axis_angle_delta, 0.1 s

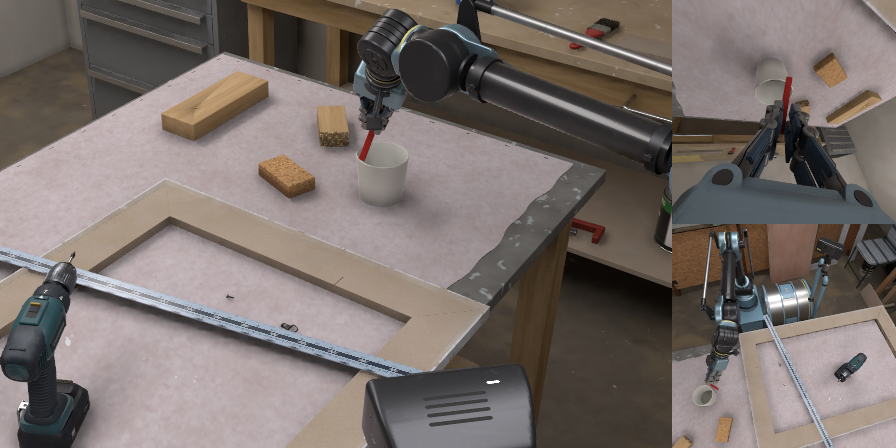R 483 760 218, 47 36 -80, -25 93 27, 10. Camera -874 -54 1044, 69 46 -55, 56 -83 1

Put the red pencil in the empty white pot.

position: 4.4 1.6 0.9; rotation: -0.88 -0.46 0.16 9.6; gripper: 0.0
